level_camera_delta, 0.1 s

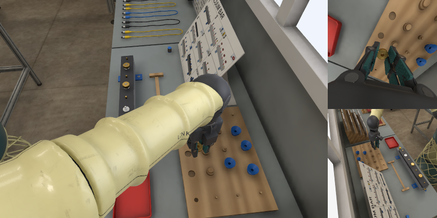R 86 566 291, 1 100 0, 94 -1 35, 24. Camera 668, -2 80 60, 100 3 0

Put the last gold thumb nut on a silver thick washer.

R464491524499459501476
